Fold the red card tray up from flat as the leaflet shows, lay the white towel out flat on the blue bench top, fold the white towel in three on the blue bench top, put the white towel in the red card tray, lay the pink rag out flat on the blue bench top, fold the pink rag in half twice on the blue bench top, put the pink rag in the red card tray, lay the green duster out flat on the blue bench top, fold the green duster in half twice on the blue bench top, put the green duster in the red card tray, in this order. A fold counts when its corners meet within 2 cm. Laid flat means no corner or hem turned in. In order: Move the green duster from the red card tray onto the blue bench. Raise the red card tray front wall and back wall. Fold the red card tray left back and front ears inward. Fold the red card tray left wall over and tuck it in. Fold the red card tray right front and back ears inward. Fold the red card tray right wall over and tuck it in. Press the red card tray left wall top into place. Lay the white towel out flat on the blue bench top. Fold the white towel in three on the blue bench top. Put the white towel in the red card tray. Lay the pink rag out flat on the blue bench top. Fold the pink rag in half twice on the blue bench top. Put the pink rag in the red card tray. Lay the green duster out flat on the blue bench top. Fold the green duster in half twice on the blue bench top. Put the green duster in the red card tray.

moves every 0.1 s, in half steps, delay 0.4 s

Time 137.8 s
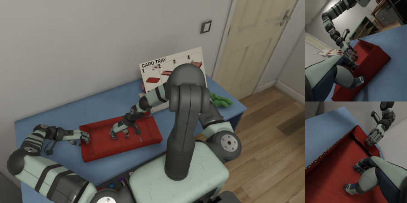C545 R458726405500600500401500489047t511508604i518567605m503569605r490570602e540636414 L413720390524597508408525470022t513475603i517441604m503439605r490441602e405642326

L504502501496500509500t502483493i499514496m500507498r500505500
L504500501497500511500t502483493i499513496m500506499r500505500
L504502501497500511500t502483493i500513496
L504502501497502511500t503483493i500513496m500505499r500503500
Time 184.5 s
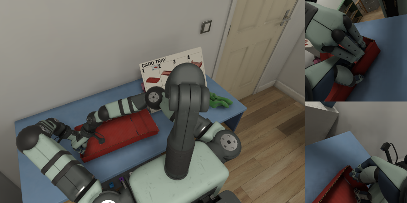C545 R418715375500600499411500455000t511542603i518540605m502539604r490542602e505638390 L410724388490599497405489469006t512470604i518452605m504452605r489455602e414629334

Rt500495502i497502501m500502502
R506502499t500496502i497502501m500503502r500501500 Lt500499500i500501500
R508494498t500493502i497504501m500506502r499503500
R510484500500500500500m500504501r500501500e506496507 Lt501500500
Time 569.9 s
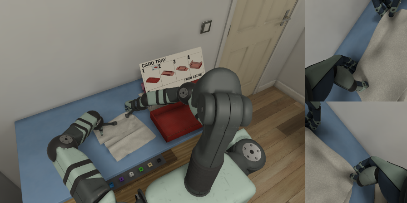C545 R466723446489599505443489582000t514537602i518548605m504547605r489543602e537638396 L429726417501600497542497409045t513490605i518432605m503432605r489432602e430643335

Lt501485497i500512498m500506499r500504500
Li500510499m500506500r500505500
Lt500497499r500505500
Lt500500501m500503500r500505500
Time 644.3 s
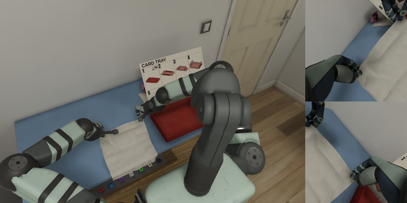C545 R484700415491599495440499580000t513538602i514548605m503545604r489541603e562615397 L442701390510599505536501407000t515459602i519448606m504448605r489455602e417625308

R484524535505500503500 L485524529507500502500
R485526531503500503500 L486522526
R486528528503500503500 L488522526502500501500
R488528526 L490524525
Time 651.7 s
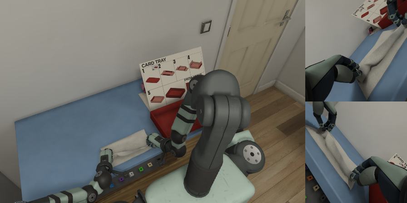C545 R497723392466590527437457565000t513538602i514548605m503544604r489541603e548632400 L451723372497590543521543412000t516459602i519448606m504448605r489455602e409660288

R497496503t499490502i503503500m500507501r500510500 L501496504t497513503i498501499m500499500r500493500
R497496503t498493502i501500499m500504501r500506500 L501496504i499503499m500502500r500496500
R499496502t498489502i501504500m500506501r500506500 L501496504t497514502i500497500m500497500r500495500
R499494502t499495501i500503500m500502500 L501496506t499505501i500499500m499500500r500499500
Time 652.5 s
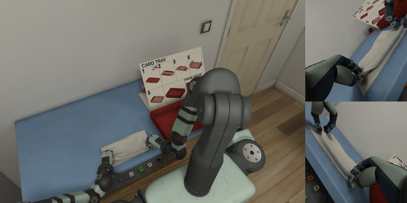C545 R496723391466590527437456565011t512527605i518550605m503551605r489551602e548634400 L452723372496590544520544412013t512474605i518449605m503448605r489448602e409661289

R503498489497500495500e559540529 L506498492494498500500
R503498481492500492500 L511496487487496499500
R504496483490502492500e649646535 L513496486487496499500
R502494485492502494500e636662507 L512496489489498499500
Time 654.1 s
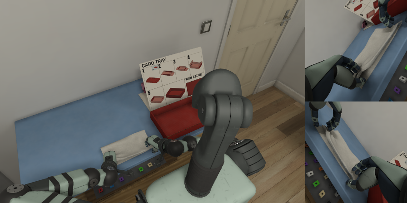C545 R498721386483597516434477572026t512520604i518559605m503559605r489559602e591712372 L457721366497597523525523406026t512480605i518441605m503441605r489441602e410644298

R501488498 L499488496
R501496498500500498500
hold
hold
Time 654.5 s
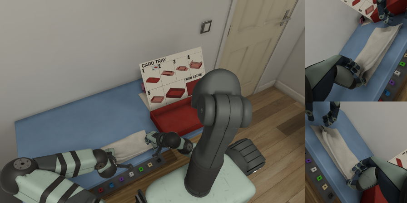C545 R499715387493600507436490576026t512520604i518559605m503559605r489559602e579719362 L456715365499600510529510405026t512480605i518441605m503441605r489441602e416629308

hold
Re507492519
Re515478544
Re517470558
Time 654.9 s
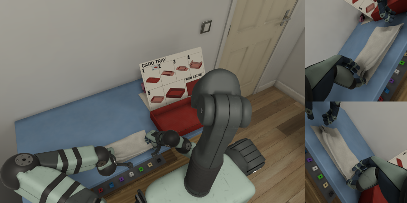C545 R499715386494600507436491576026t512520604i518559605m503559605r489559602e578719361 L456715365498600509529509405026t512480605i518441605m503441605r489441602e417628309

Re513466559
Re508464556
Re503462553
Re498460550
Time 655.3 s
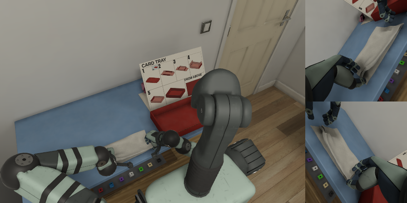C545 R499715386494600507435491576026t512520604i518559605m503559605r489559602e581715369 L456715365498600509529509405026t512480605i518441605m503441605r489441602e417628309

Re494458549
Re491456546
Re486454545
Re482452542
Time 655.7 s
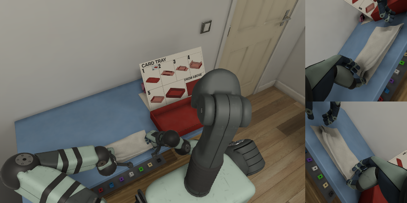C545 R499715387494600507435491576026t512520604i518559605m503559605r489559602e582706382 L456715365498600509529509405026t512480605i518441605m503441605r489441602e417628309

Re479452538
Re480462528
hold
hold
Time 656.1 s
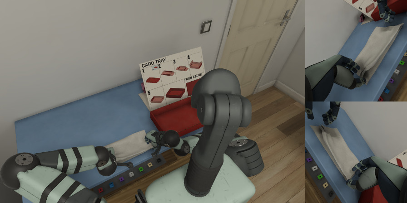C545 R499715387494600507436491576026t512520604i518559605m503559605r489559602e580695392 L456715365498600509529509405026t512480605i518441605m503441605r489441602e417628309

R493482498499498502500t500501500r500499500 L483492498505502488500
R483466498497496503500t500504499i500499500r500498500 L465486499511504479500t500501500i500499500m500499500r500499500
R474458496497494503500t501513497i500494499m500497499 L452482498516504473500t500504500i500496500m500496500r500495500
R476460496499494502500t500501500i500498500m500498500 L452480498518504473500t500501500i500499500m500499500r500499500
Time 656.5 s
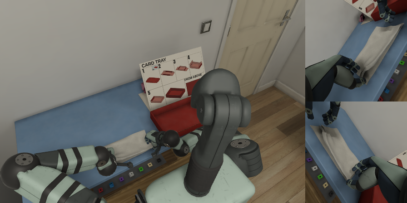C545 R499715387494600507435491576026t512520604i518559605m503559605r489559602e577690396 L456715365498600509529509405026t512480605i518441605m503441605r489441602e417628309

R489478499t501507499i500496500m500498500 L456480499516506475500t500503500i500497500m500497500r500497500
Rt500495502i500502501m500500501 L457482502516506475500t500501500i500499500m501500500r501500500
R506498500t500496501 L456490513518506473500t500504500i500496500m500496500r500496500
R504498499 L452500522517506471500t500501500i500499500m500499500r500499500
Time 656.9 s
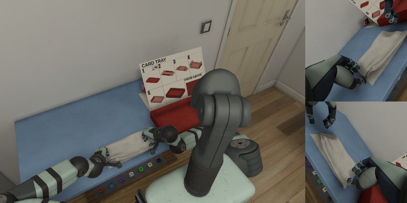C545 R494707386492600504433491573016t513527603i518555605m503557604r489557602e572690396 L447712365517597519528513405031t512482605i518439605m503439605r489438602e409640279

L452502529517508471500t500504500i500497500m500497500r500496500
L452502533519508470500t500501500i500499500m500499500r500499500
L453502534519508470500t500504500i500496500m500496500r500496500
L453504534517508471500t500501500i500499500m500499500r500499500
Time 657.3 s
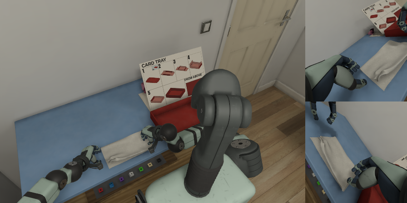C545 R494706386492600504433491573021t513523604i518557606m503557605r489557602e571690396 L438709368537588529527520406035t512484605i518436605m503436605r489436602e410647266

L455504534517508471500t501504500i500497500m500497500r500497500
L458504531518508473500t501506500i500494500m500494500r500494500
L476502518512504483500t500510500i500491500m500491500r500491500
Lt500511500i500489500m500489500r500489500
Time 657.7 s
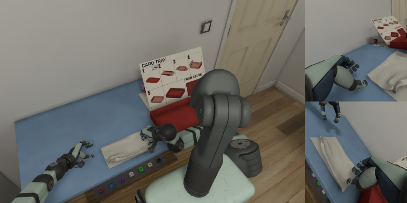C545 R494707387492600504433491573022t513522604i518557606m503557605r489557602e571690396 L427710376557573537526526407041t512487605i518434605m503434605r489433602e409649273

Lt500512500i500489500m500489500r500489500
Lt500512500i500489500m500489500r500490500
Lt500511498i500489499m500489500r500489500
Lr500492500
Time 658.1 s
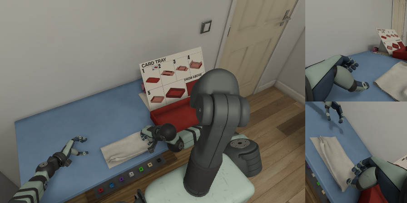C545 R494707387492600504433491573022t513522604i518557606m503557605r489557602e571690396 L421710381568561540527531409058t512496605i518425605m503425606r489425602e408653280

R502500500
R502500501
L504498499m500499500
hold
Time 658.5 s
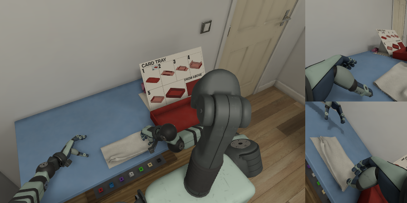C545 R494706387492600504433491573022t513522604i518557606m503557605r489557602e571690396 L421710380568561541527531409080t512509604i518412605m503412606r489412602e408653280

hold
hold
R500498498500500502500
R494494501503502503500
R487488505508504506500
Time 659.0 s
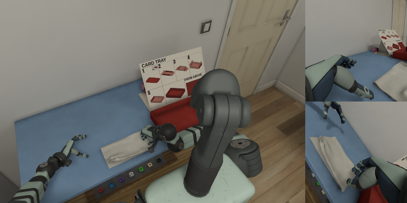C545 R494707387492600504433491573022t513522604i518557606m503557605r489557602e571690396 L421710381568561541527531409080t512510603i518412605m503411606r489410602e408653280

R477478508511504510500
R467470508516504513500e482490502
R456464507519504518500
R448458505520502524500e475482506
R438450499521498528500e473480507
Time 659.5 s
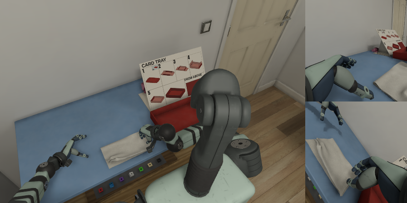C545 R490704388487599509435485574022t513522604i518557606m503557605r489557602e569688397 L421710380568561541527531409080t512510603i518412605m503411606r489410602e408653280

R431446488522494530500e468476506
R426446477522490532500e467470506
R423450466518484532500
R422454452514476532500e464464505
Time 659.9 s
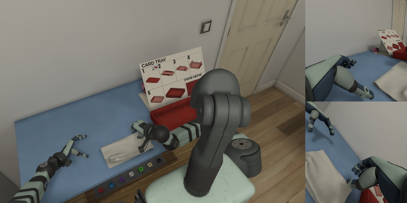C545 R478695390472593524440463571022t513522604i518557606m503557605r489557602e564683398 L421710380568561541527531409080t512510603i518412605m503411606r489410602e408653280

R423464441511470526500e468464502
R432478433505466521500e467460500
R439496429500462515500e467456500
R449514430495462503500e468456498
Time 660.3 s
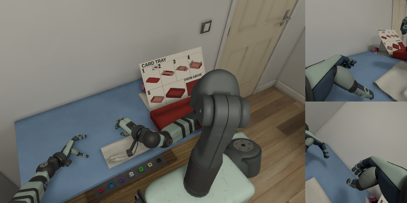C545 R459683384449579532444440557022t513522604i518557606m503557605r489557602e555674400 L421710381568561541527531409080t512510603i518412605m503411606r489410602e408653280

R464530437490466494500e467454494
R476542446488470484500e470450495
R490550461486478477500e471450491 Le500506500
R503556479484486471500e472448488
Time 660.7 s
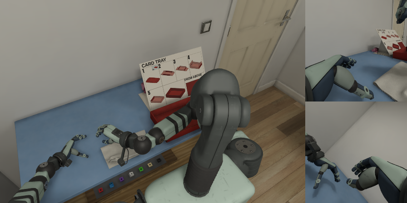C545 R444682368434573517437434540022t513522604i518557606m503557605r489557602e547663400 L421710380568561541527531409080t512510603i518412605m503411606r489410602e408653280

R513558495483494467500e475452490
R521550509485502465500e478452487
R526544522489510464500e478456485
R530538530492516467500e482460484
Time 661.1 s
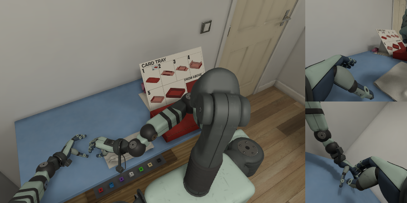C545 R441694359445584499421449534022t513522604i518557606m503557605r489557602e541652399 L421710380568561541527531409080t512510603i518412605m503411606r489410602e408654279

R533528531493520471500e482464484
R531520531494522475500e483470484
R528512530497520480500
R523508527499518486500e491482490
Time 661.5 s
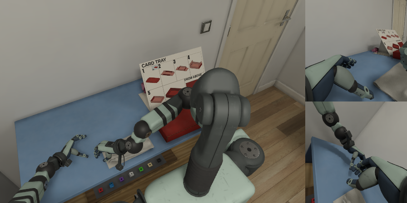C545 R447704363468594493413474543022t513522605i518557606m503557605r489557602e537642396 L421710381568561541527531409080t512510603i518412605m503411606r489410602e408653279

R517504518500514490500
R513502511500508494500
hold
hold
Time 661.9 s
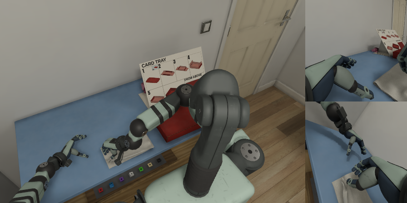C545 R453708370482598493418489557022t513522604i518557606m503557605r489557602e534637393 L421710380568561541527531409080t512510603i518412605m503411606r489410602e408654279

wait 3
R503498497
hold
hold
R504498499
hold
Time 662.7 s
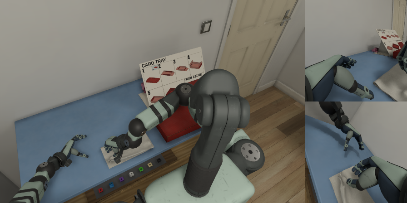C545 R454709371484599494420491559022t513522604i518557606m503557605r489557602e534636393 L421710380568561541527531409080t512510603i518412605m503411606r489410602e408654279

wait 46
R493516498500512500500
R483534496500526500500
R478542495500530500500
R481540497500528500500
R489528499502516500500
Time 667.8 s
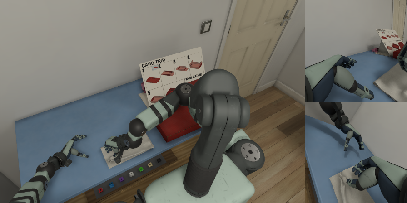C545 R454709371484599494421491560022t513522604i518557606m503557605r489557602e532637391 L421710381568561541527531409080t512510603i518412605m503411606r489410602e408654279

R500520500502506500500
R504516499
R503516495
R501518496
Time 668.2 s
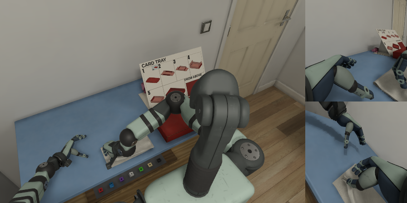C545 R449718370484599497435492575022t513522605i518557606m503557605r489557602e523642384 L421710380568561541527531409080t512510603i518412605m503411606r489410602e408654279

R500516498
R502508500
hold
hold
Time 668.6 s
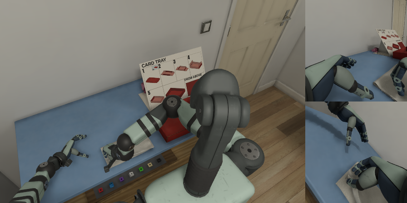C545 R449722370484599498436491576022t513522604i518557606m503557605r489557602e521645383 L421710381568561541527531409080t512510603i518412605m503411606r489410602e408654279

hold
hold
hold
hold
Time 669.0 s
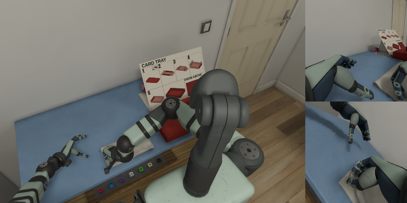C545 R449724370484599498435491576022t513522604i518557606m503557605r489557602e521646383 L421710381568561541527531409080t512510603i518412605m503411606r489410602e408654279

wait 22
R501494498
R501488498
R500486498
R500486498
R497492503
R494500508
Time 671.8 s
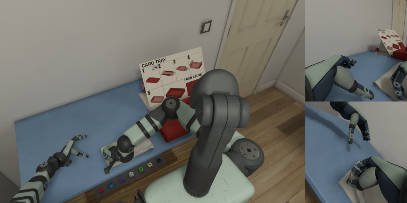C545 R449723370484599498436491576022t513522604i518557606m503557605r489557602e521645383 L421710381568561541527531409080t512510603i518412605m503411606r489410602e408654279

R495506505
R498508500
R502508500
R504508499
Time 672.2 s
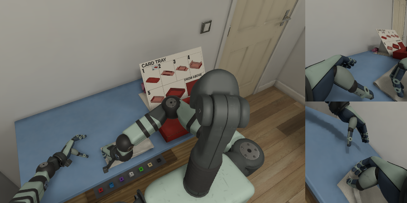C545 R448721371484599498436491576022t513522605i518557606m503557605r489557602e521644383 L421710380568561541527531409080t512510603i518412605m503411606r489410602e408654279

R504508499
R502508500
hold
hold
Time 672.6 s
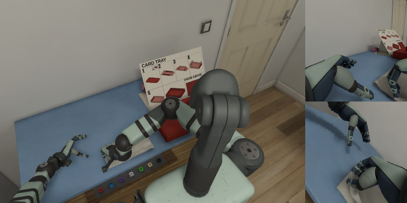C545 R447723371484599498435491576022t513522605i518557606m503557605r489557602e521645383 L421710380568561541527531409080t512510603i518412605m503411606r489410602e408654279

R504498499
hold
hold
hold
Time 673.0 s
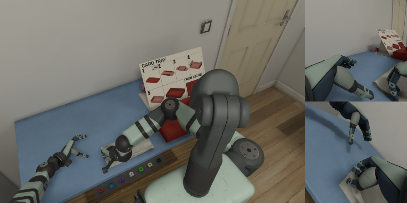C545 R447725371484599498435491576022t513522605i518557606m503557605r489557602e521646382 L421710380568561541527531409080t512510603i518412605m503411606r489410602e408654279

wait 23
Rt500501500i500499500r500498500
R502498500t500506499i500496499m500498499r500494500
Rt501512497i500493498m500496499r500494500
R500496502t501515496i500492498m500495499
Rr500497500
R502496501i500496499m500497499
Rt500504499i500497499m500497499r500497500
R502498501
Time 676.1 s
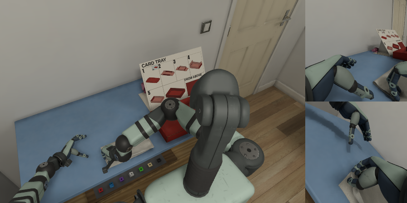C545 R447725371484599498435491576011t513529603i518552604m503554605r489552603e521646382 L421710380568561541527531409080t512510603i518412605m503411606r489410602e408654279

Ri499497500
Rt500502499m500499500r500498500
Rt500503499m500499500
Ri500497499m500498500r500498500
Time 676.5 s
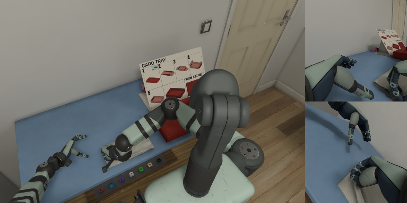C545 R446724372484599498435491576000t514537601i518547603m503550604r489549603e521646383 L421710380568561541527531409080t512510603i518412605m503411606r489410602e408654279

hold
Ri500497499r500498499
Rt500502500
hold
Rt500501500i500498500r500499500
Rm500499500
Rt500499501i500499500m500500501
Rt500497501i500501500
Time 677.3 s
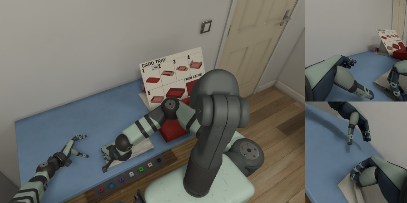C545 R446724372484599498436491576000t513537602i517546604m503548604r489545602e521646383 L421710380568561541527531409080t512510603i518412605m503411606r489410602e408654279

Rt500497501r500499500
Rt500497501
Rt500497501
Ri500501501
Rt500498501
hold
Rm500501500
Rr500499500
hold
hold
Rm500499500
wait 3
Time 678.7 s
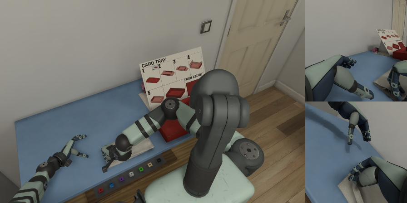C545 R446724372484599498435491576004t513531604i517548605m503548605r489543602e521646383 L421710380568561541527531409080t512510603i518412605m503411606r489410602e408654279

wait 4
R504490499
R506482500
R506480500
R504480501t500497500i500502500m500502500r500507500
R504480501r500505500
R506482500r500506500
R506480500
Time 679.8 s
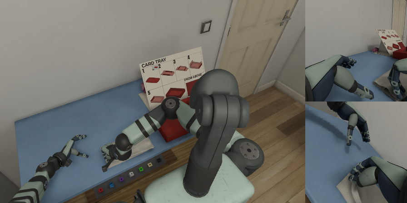C545 R447722372484599498435491576004t513531604i517548605m503548605r489543602e521644383 L421710380568561541527531409080t512510603i518412605m503411606r489410602e408654279

R504480499e505500505
R504488499
hold
R502498500
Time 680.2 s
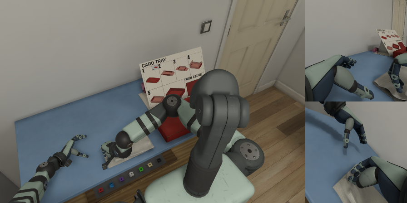C545 R447718373484599498436491576008t513529604i517549605m503550605r489549602e522641384 L421710380568561541527531409080t512510603i518412605m503411606r489410602e408654279

hold
hold
hold
hold
